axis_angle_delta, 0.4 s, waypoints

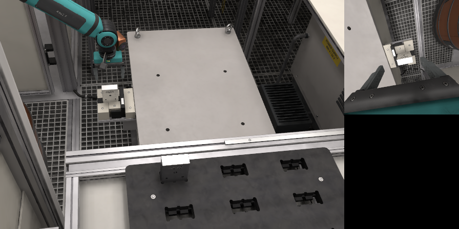R 658 71 654, 0 1 -100, -100 -1 0, 98. Camera 684 -1109 1795, 14 63 -76, 99 -15 6

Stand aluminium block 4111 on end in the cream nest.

position: 0.6 -6.8 5.3; rotation: -0.85 0.50 0.17 0.2
